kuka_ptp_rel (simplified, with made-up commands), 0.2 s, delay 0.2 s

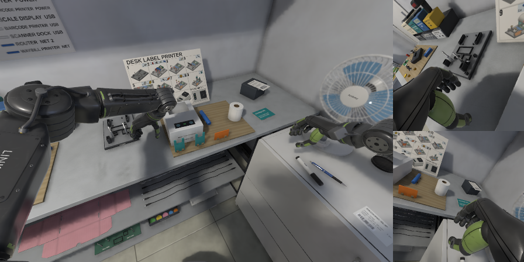R joints 61 85 -67 112 74 -33 31, 499 -354 967, 23 25 -94, 96 9 25, 30, tips 15 24 124, 21 69 126, 4 69 125, -12 70 122, -28 72 109. L joints 97 16 -118 67 77 -92 130, 592 203 895, 0 1 -100, -21 -98 -1, 60, tips 15 -9 124, 21 -84 125, 4 -84 125, -12 -85 122, -28 -87 109. Torso joints 405. Base. Head 0 44. Camera 106 -2 1378, 72 0 -69, 0 -100 0

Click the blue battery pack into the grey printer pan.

R: PTP_REL {A1 0.16, A2 -0.47, A3 0.10, A4 0.05, A5 -0.71, A6 -0.57, A7 0.65}
R: GRIP(29.7)
L: PTP_REL {A1 -0.18, A2 0.17, A3 -0.03, A4 -0.36, A5 -0.04, A6 0.33, A7 -0.41}
SET_base({forward 3.6, left 6.2, turn_left 0.70})
